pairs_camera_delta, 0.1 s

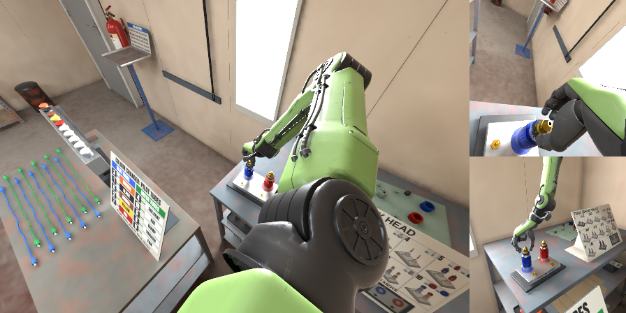R 67 23 834, 2 66 75, -35 -70 62, 32, tips 15 23 125, 24 70 125, 6 71 125, -10 40 66. Base. Head -52 50. Camera 1643, 0 -64 -77

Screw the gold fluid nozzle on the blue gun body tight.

position x=+2 y=-1 z=-2 rotation rx=+0.0 ry=-6.7 rz=-4.8 grip=+1 thumb thumb_x=+0 thumb_y=+0 thumb_z=+0 index index_x=+0 index_y=-1 index_z=+0 middle middle_x=+0 middle_y=+0 middle_z=+0 ring ring_x=+0 ring_y=+0 ring_z=-1 | base forward=+0 left=+0 turn_left=+0.0
